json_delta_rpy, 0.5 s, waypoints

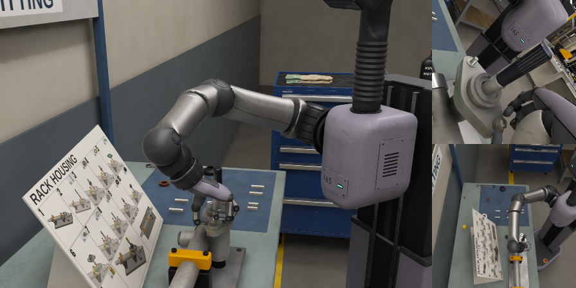R 441 29 137, 0 0 -100, -97 24 0, 14, tips 14 21 90, 14 59 92, 5 36 62, -8 34 55. Base. Camera 782 759 572, -41 -86 -31, -90 43 -1

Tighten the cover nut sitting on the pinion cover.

{"arm": {"position": {"x": 0.1, "y": -0.9, "z": -0.3}, "rotation": {"roll": -0.2, "pitch": -0.1, "yaw": 0.1}, "grip": 0.10, "thumb": {"thumb_x": 0.5, "thumb_y": 3.5, "thumb_z": 0.0}, "index": {"index_x": 1.2, "index_y": -5.4, "index_z": -0.2}, "middle": {"middle_x": 0.5, "middle_y": -0.1, "middle_z": -0.3}, "ring": {"ring_x": -0.1, "ring_y": -0.3, "ring_z": -0.4}}, "base": {"forward": 0.0, "left": 0.1, "turn_left": 0.0}}
